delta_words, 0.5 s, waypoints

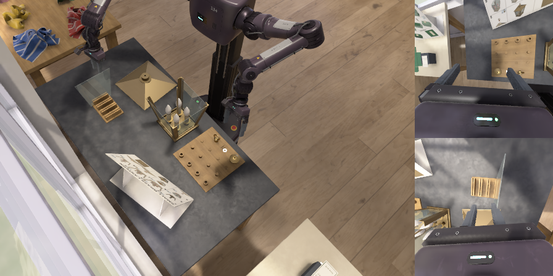R -479 1420 1160, -4 98 -20, -76 10 64, 33. L 207 1328 780, -9 88 -46, -52 35 78, 110. Base. Camera 1725, 6 88 48, 100 -7 0

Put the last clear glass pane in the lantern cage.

R left 50 down 50 away 10 tipnear 1 cw 9 tipright 1 L ccw 1 B501500500
